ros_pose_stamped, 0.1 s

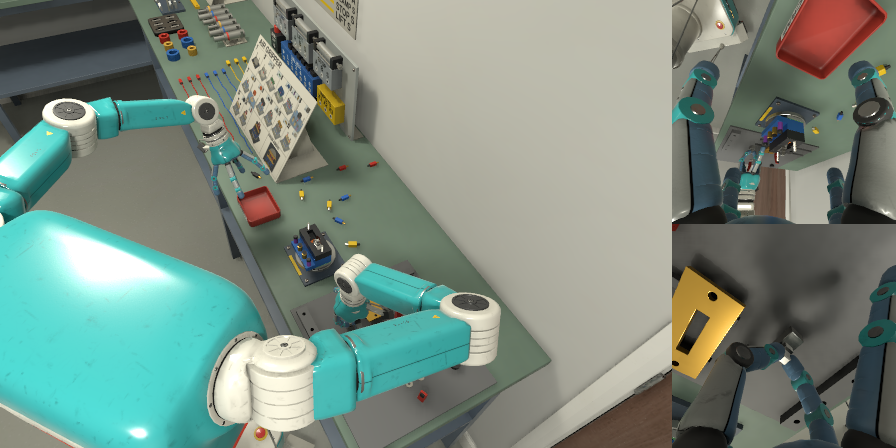R 364 -267 31, 0 0 -100, -69 72 0, 2, tips 0 -8 122, 91 0 113, 0 7 122, -93 0 111. L 567 137 167, -8 -44 -90, 81 49 -32, 126, tips 0 73 123, 73 0 123, 0 -73 123, -73 0 123. Base. Camera -145 -409 1057, 59 22 -77, 39 -92 3
right_pose: {position: {x: 0.3636, y: -0.2666, z: 0.0314}, orientation: {x: 0.373, y: -0.928, z: -0.001, w: 0.001}}
right_gripper: {position: 0.0019}
right_thumb: {thumb_x: 0.0000, thumb_y: -0.0084, thumb_z: 0.1223}
right_index: {index_x: 0.0912, index_y: 0.0000, index_z: 0.1128}
right_middle: {middle_x: 0.0000, middle_y: 0.0069, middle_z: 0.1224}
right_ring: {ring_x: -0.0931, ring_y: 0.0000, ring_z: 0.1108}
left_pose: {position: {x: 0.5670, y: 0.1368, z: 0.1672}, orientation: {x: 0.454, y: 0.862, z: -0.218, w: 0.066}}
left_gripper: {position: 0.1261}
left_thumb: {thumb_x: 0.0000, thumb_y: 0.0727, thumb_z: 0.1231}
left_index: {index_x: 0.0728, index_y: 0.0000, index_z: 0.1231}
left_middle: {middle_x: 0.0000, middle_y: -0.0728, middle_z: 0.1231}
left_ring: {ring_x: -0.0728, ring_y: 0.0000, ring_z: 0.1231}
base: {forward: 0.0000, left: 0.0000, turn_left: 0.000}

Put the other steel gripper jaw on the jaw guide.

right_pose: {position: {x: 0.3636, y: -0.2665, z: 0.0315}, orientation: {x: 0.373, y: -0.928, z: -0.001, w: 0.001}}
right_gripper: {position: 0.0000}
right_thumb: {thumb_x: 0.0000, thumb_y: 0.0160, thumb_z: 0.1029}
right_index: {index_x: 0.0872, index_y: 0.0000, index_z: 0.1158}
right_middle: {middle_x: 0.0000, middle_y: -0.0267, middle_z: 0.0908}
right_ring: {ring_x: -0.0881, ring_y: 0.0000, ring_z: 0.1148}
left_pose: {position: {x: 0.5670, y: 0.1368, z: 0.1673}, orientation: {x: 0.454, y: 0.862, z: -0.218, w: 0.066}}
base: {forward: 0.0000, left: -0.0001, turn_left: 0.000}
